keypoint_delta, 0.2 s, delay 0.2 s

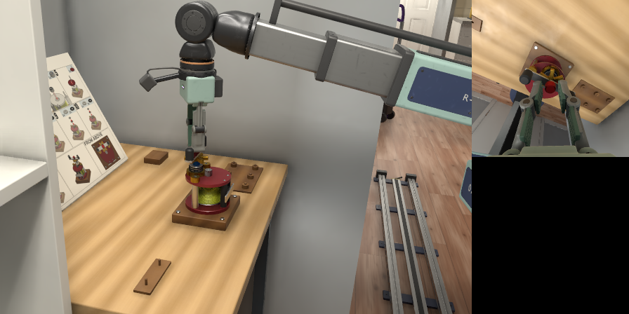R -65 312 873, 0 100 0, -31 0 95, 25. Base. Camera 466, 2 36 93, 100 -4 0

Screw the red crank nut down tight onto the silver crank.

R500500500529500533470500467 B500500500
